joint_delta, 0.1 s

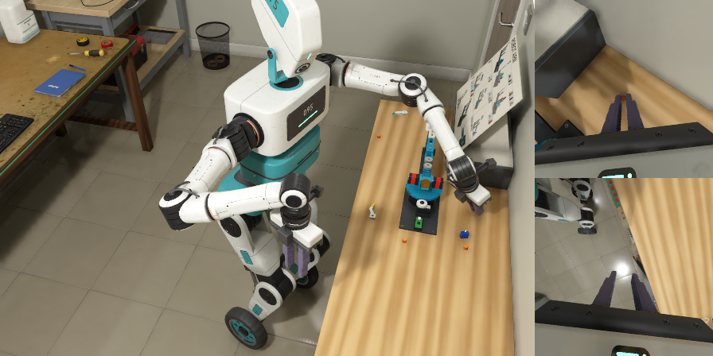R joints 109 75 -86 102 -80 110 -52, 400 -420 1064, 0 0 -100, 98 -17 0, 35. L joints 94 10 -120 52 -97 78 110, 650 234 872, 20 44 -88, 91 -42 0, 12. Torso joints 357. Base. Camera 882 -1102 2110, -47 58 -67, 79 61 -4

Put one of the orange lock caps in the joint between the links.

L495499499496499497500489 B500500500
